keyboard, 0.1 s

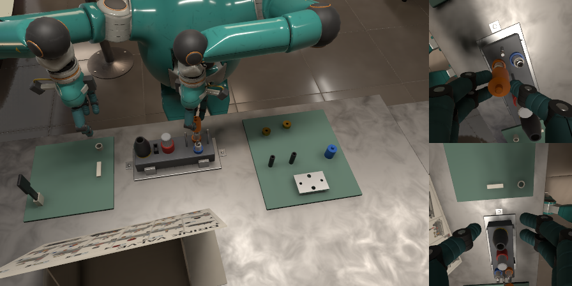R -292 616 493, 1 100 1, -14 0 99, 48, tips 0 -33 146, 12 32 146, -12 32 147. L -46 677 543, 0 100 0, -26 0 -97, 19, tips 0 19 145, 12 -18 146, -12 -17 147. Base. Camera 821, 1 82 57, 100 -1 0

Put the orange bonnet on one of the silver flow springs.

L> a1 f2 x15
